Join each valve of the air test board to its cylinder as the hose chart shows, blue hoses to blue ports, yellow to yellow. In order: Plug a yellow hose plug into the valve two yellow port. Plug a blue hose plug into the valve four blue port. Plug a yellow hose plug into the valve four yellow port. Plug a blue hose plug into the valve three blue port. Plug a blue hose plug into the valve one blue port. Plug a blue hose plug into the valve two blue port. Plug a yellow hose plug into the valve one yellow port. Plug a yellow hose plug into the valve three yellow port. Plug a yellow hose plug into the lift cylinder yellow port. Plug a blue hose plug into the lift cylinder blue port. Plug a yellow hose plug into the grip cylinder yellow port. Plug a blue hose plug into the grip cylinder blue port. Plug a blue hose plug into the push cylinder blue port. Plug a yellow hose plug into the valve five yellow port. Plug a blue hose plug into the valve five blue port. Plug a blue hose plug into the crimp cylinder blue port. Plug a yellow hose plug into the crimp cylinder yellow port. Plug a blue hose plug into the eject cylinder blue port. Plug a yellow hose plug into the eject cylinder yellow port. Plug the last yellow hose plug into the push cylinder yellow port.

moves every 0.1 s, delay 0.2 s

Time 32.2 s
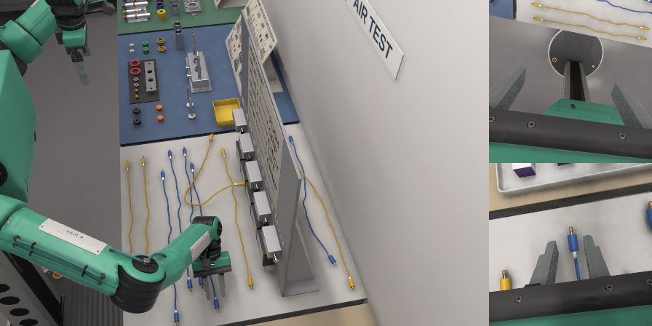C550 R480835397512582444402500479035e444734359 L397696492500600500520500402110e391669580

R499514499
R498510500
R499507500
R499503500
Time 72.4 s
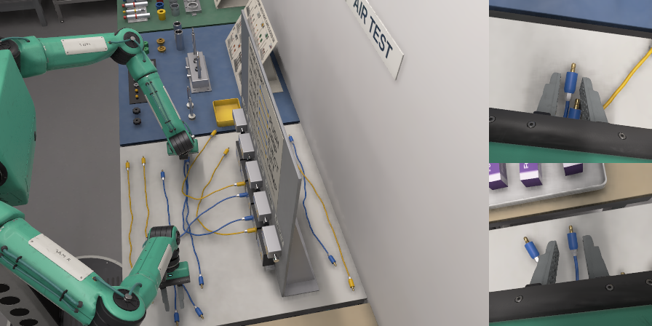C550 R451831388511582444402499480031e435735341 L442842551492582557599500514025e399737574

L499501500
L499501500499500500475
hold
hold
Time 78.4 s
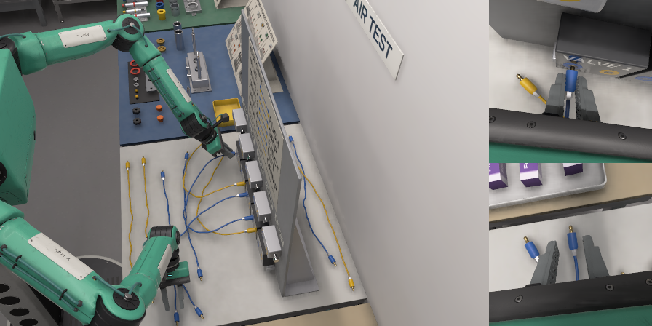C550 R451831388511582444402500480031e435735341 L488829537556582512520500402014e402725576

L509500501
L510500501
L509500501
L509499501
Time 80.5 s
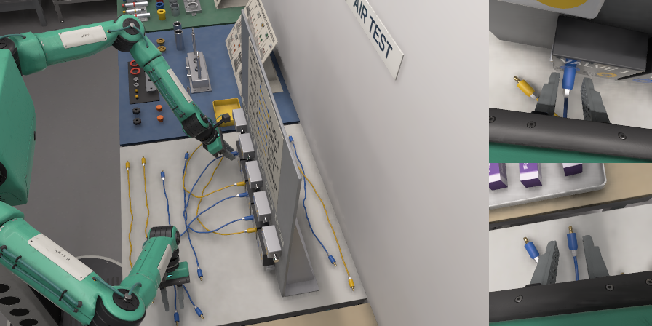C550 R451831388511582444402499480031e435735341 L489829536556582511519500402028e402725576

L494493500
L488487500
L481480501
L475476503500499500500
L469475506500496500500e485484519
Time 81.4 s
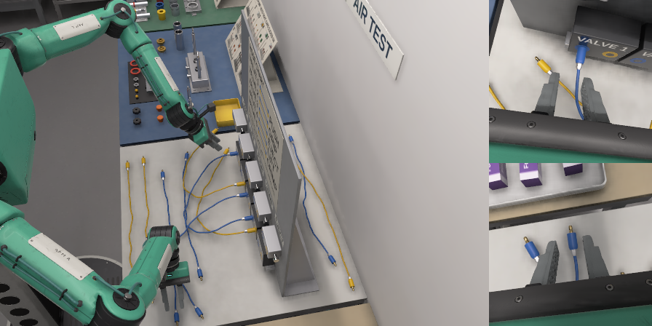C550 R451831388511582444402499480031e435735341 L473816539555582515527499404028e391716588

L465483510500482501497
L466486510500483501500
L468486509501483500500e493498506
L468489509501482500500
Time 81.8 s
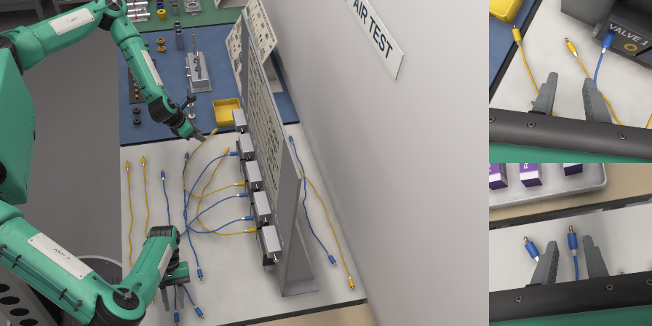C550 R451831388511582444402499480031e435735341 L458808542550582528550499413029e385715593

L468489510500482500500
L467489512500482500500
L466489512500483501504e491497506
L466489512501483501500
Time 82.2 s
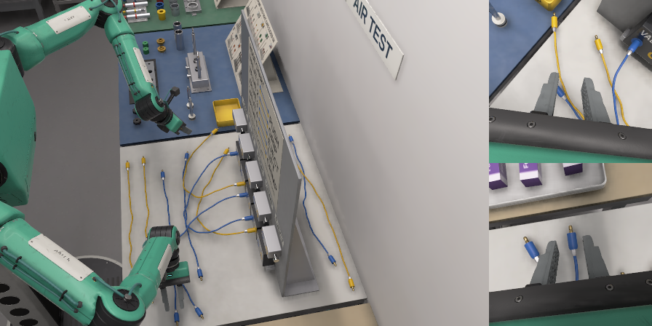C550 R451831388511582444402499480031e435735341 L445803546542582539570499428029e380715597

L467490511501482500500
L465491511500482500500
L462491511500483500500e486500508
L460492512500484500500
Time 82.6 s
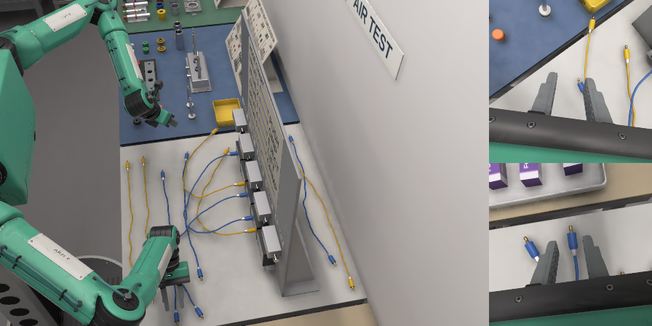C550 R451831388511582444402499480031e435735341 L431799551530582549585500448033e375714600

L461494511500485500503
L465495510500488501500
L472496509501491501496
L479498506501493500500e491499505
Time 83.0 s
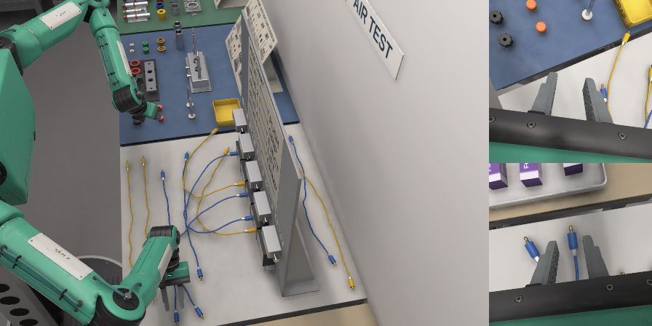C550 R451831388511582444402499480031e435735341 L415797556518582554595499468036e367715604

L485498504500496500500
L492498502500498500500
hold
hold
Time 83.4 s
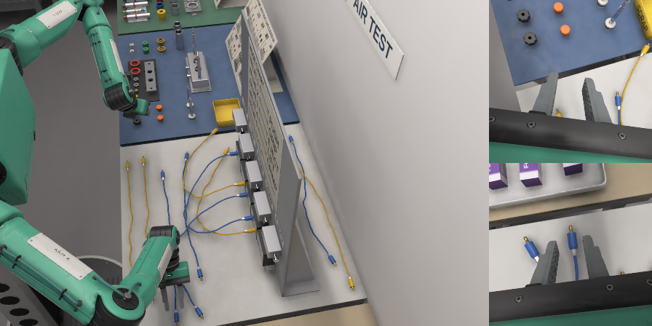C550 R451831388511582444402499480031e435735341 L407796558514582555597500476032e363715605

hold
hold
R500505496500500499500
R500510493500500499503
R500515492
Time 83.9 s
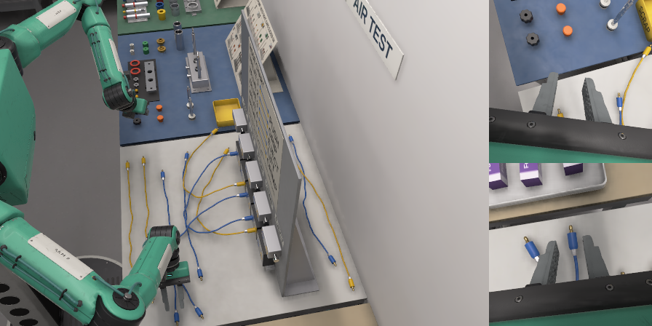C550 R451831388511582444402500480031e435735341 L407796558513582555597500477032e363715605

R501517494500501500494
R501517496
R500514498
R499510499
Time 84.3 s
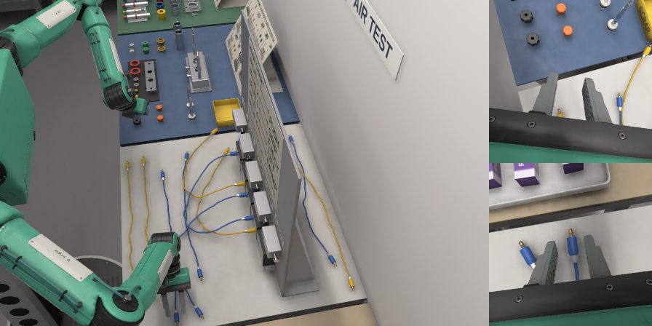C550 R452838385511582443402500481028e434739342 L407796558513582555597500477032e363715605

R498507499501500499500
hold
hold
R500499500
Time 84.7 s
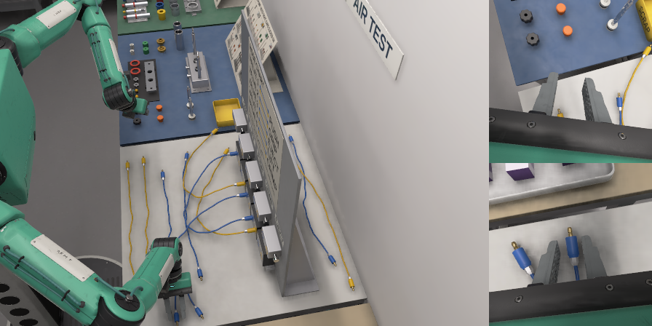C550 R452842384511582444402501481028e433740342 L407796558513582555597500477032e363715605

R500499500500500500472
hold
hold
hold
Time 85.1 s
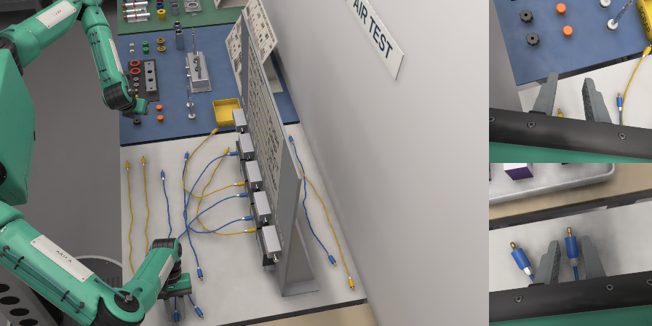C550 R452842384511582444402501481014e433740342 L407796558513582555597500477032e363715605

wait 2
R496493500
R493486502
R489478506
R485474511
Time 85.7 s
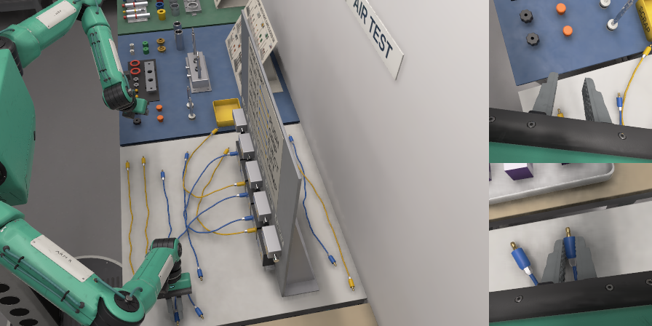C550 R451840385512582444402501481013e433739341 L407796558513582555597500477032e363715605

R486472517500498500500
R489471523499496500500
R493473529499493500500
R496476534500490500500e515493524
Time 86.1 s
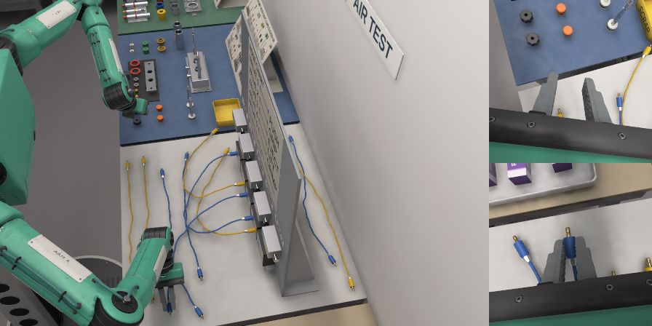C550 R446830390513582444402501479013e435736342 L407796558513582556597500477032e363715605

R499480537500488500500
R502483538500486500500
R504485539500484500500
R505486540500483500500
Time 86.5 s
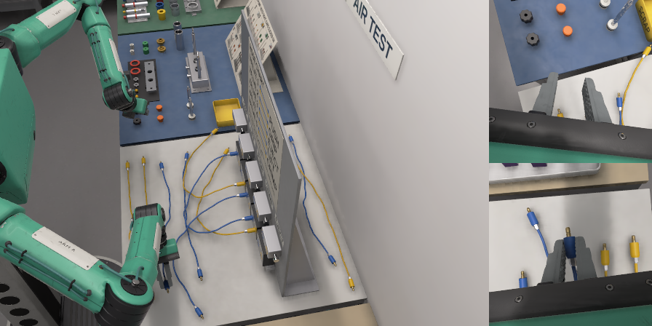C550 R444821404521582446406501465013e441734353 L407796558513582555597500477032e363715605

R504488539500482500500
R505489539500482500500
R505492537500482500500
R505493536500482500500
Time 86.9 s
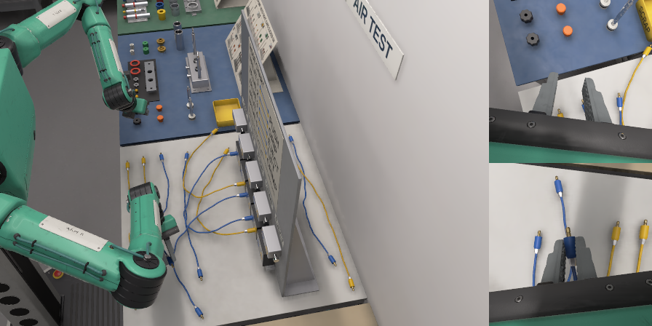C550 R447815421534582453418501443013e446732366 L407796558513582555597500477032e363715605

R505494535500482500500
R504494533501482500500
R505494533501482500500
R507494534500482500500
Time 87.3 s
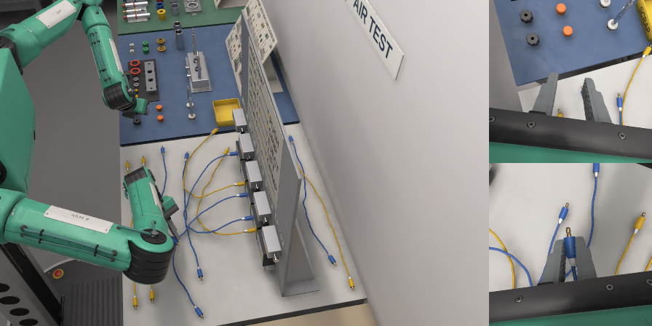C550 R449813437544582463435500424013e449729377 L407796558513582555597500477032e363715605

R508496535500482500500
R508497536501482500500
R508498536501482500500
R508498535500482500500
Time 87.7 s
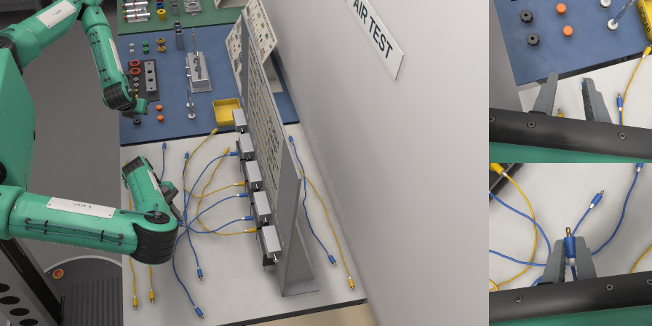C550 R452811451552582476458500409013e450726386 L407796558513582555597500477032e363715605

R510499536500482499500
R511500538501482500500
R511502540501482500500
R512503540500483500500
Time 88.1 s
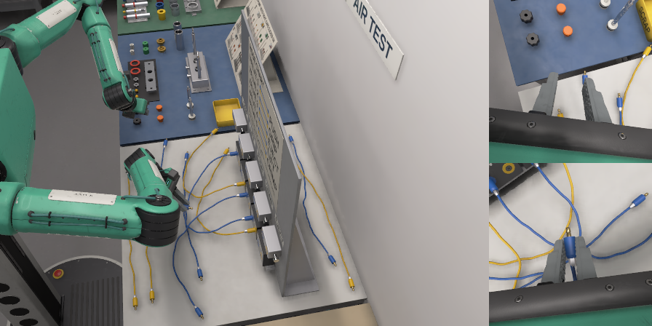C550 R455811467557581490482500402013e451723395 L407796558513582555597500477032e363715605

R513504539500484500500
R515504539501485500500
R516507537501487500500
R517510536500489500500
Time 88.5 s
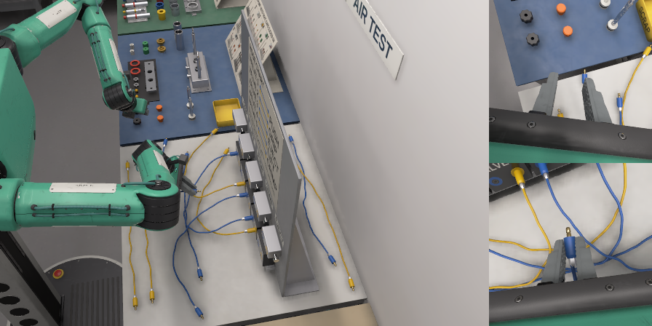C550 R461813484558582503506500400013e450723405 L407796558513582555597500477032e363715605

R518513532500493500500
R520515529
R523516526501499500500
R525516522
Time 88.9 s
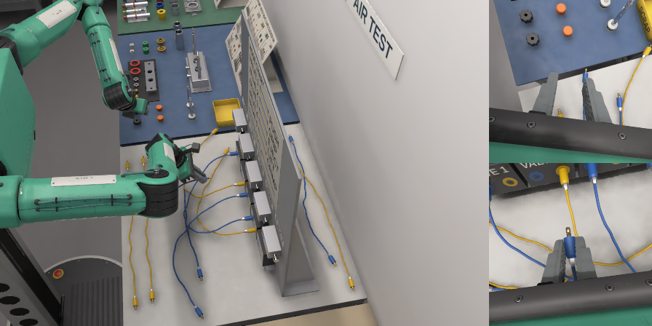C550 R468818499556582511519499402013e447726415 L407796558514582555597500477032e363715605

R527516517
R529516513
R526513508
R523509504
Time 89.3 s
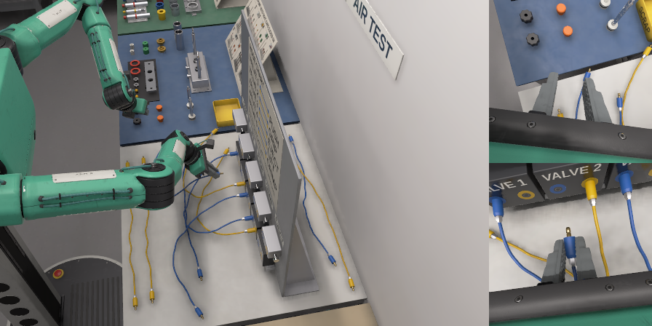C550 R479825509556582511520500402013e443733423 L407796558513582555597500477032e364715605

R518504501
R512502500
R506500499
R501499499
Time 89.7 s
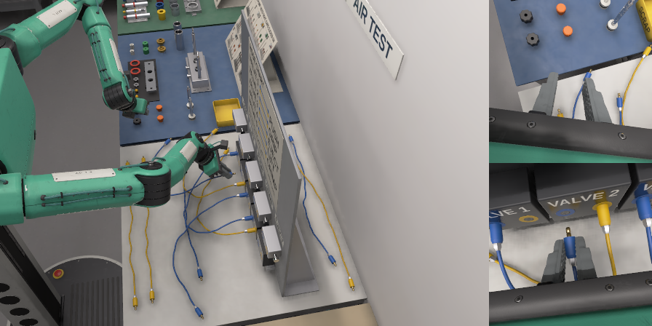C550 R489828512556582511520500402013e440736427 L407796558513582555597500477032e364715605

hold
hold
hold
hold
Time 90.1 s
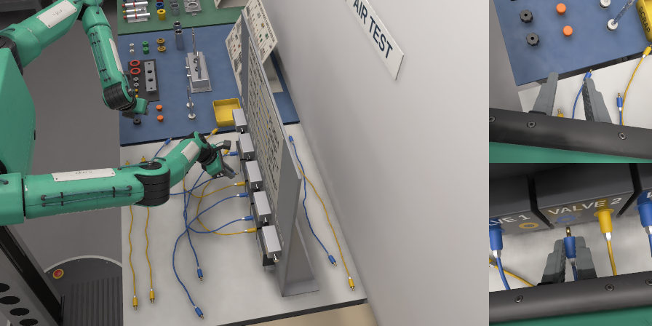C550 R490829512556582512520500402013e440736427 L407796558514582555597500477032e364715605

R500499498
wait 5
R501499500
R503499501
R503499501
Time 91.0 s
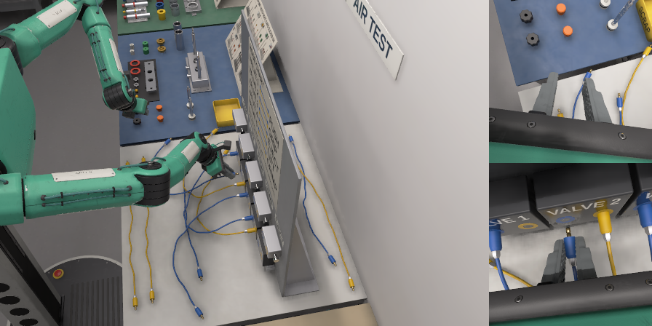C550 R490829512556582511520500402013e440736427 L407796558514582555597500477032e363715605

R503498500
R503498500
R504498500
R504499500
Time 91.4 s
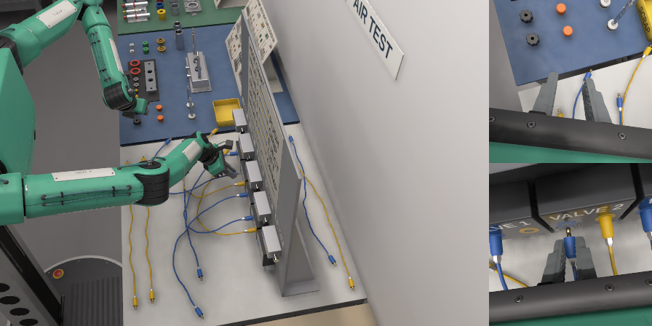C550 R492829512556582511520500402013e439736428 L407796558513582555597500477032e363715605

R505499500
hold
L499499499
hold
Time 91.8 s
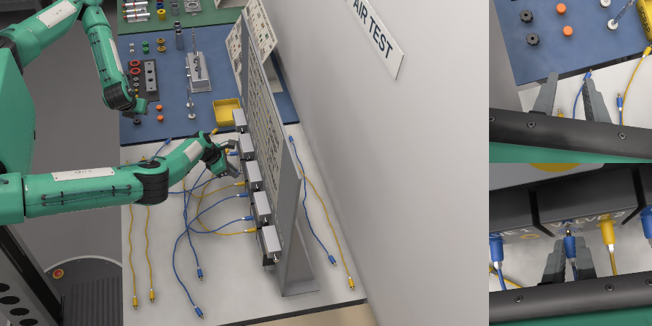C550 R494829513556582511520500402013e439737429 L407796558514582555597500477032e364715605

hold
R503498500
R506498500
R507498500
R508498500
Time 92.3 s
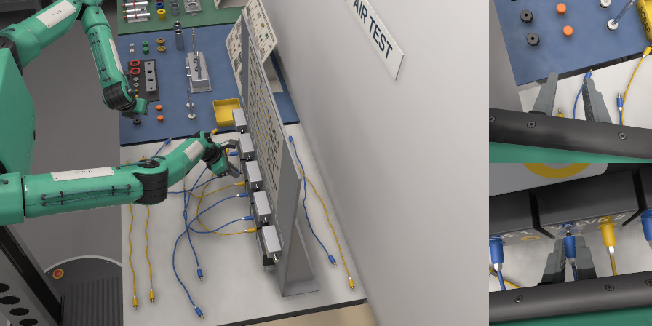C550 R494829513556582511519500402013e439737430 L407796558514582555597500476032e363715605

R509498501
R511498501
hold
hold
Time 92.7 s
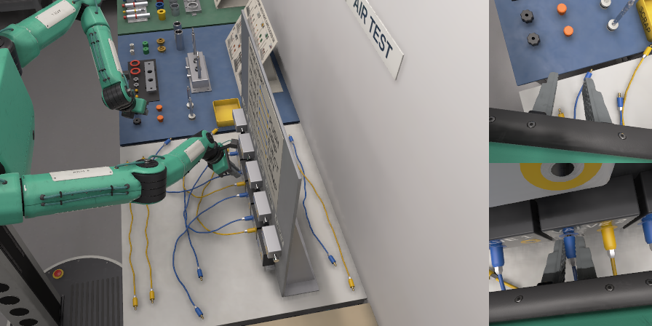C550 R495829513555583511519500402013e438738431 L406796558514582555597500477032e363715605

R504497500
R501497499
R498498499
R495498498
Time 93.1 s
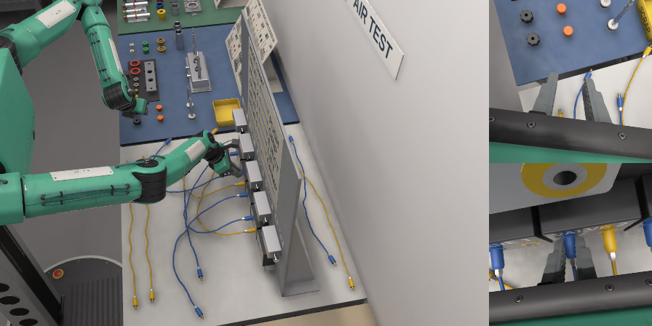C550 R496829513555583511519500402013e438737430 L407796558513582555597500477032e363715605

hold
hold
hold
R495498499500500500515
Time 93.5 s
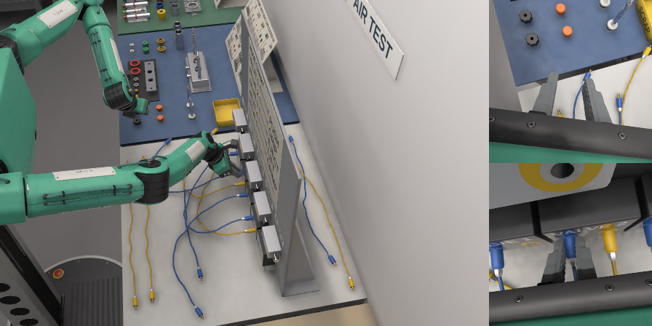C550 R496829513557582512520500402013e439737430 L407796558513582555597500477032e363715605

hold
hold
hold
R500499498
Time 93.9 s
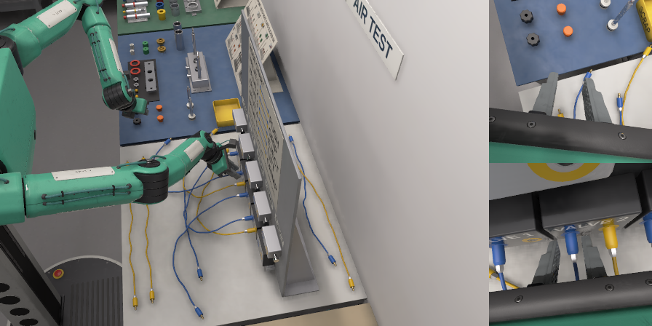C550 R494829513557582512520500402028e439737430 L407796558514582555597500477032e363715605

hold
hold
hold
R495491496
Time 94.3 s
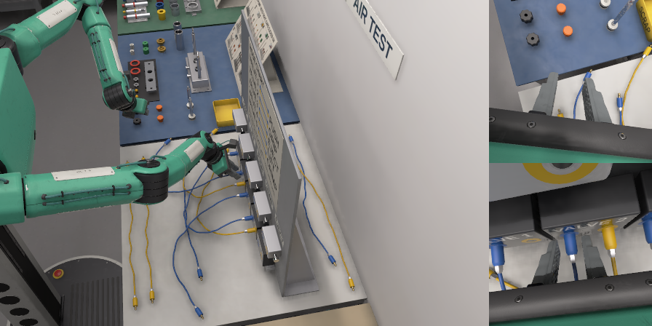C550 R495829513557582511520500402028e439737430 L407796558513582555597500476032e363715605

R491484494
R487477489
R483473483500501501504
R482470474501503501500
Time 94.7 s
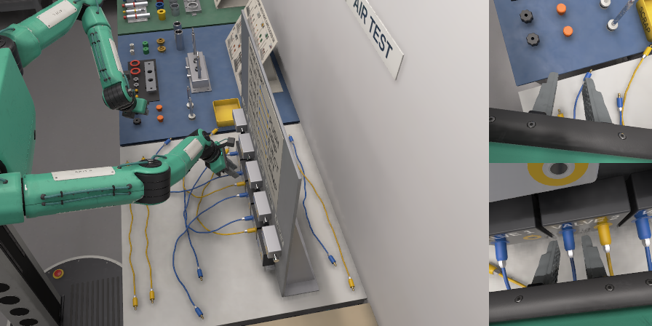C550 R491823511557582511520500402028e442732425 L407796558514582555597500477032e363715605

R481471468501505502500
R482473462501507502500
R483474459501509503500
R484475457501511504500
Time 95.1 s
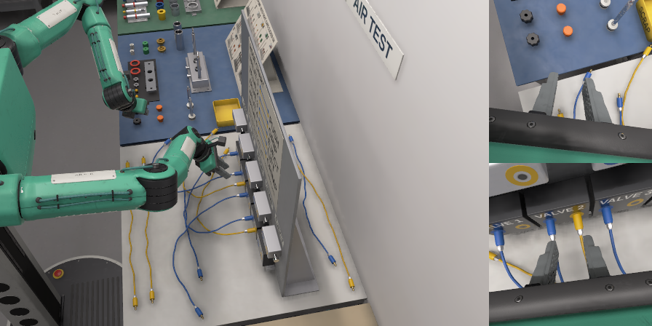C550 R484812499556582509514502401032e449722412 L407796558514582555597500477032e363715605

R484475457502512504500
R483476457502513504500
R482479456502513505500
R484479455502515506500
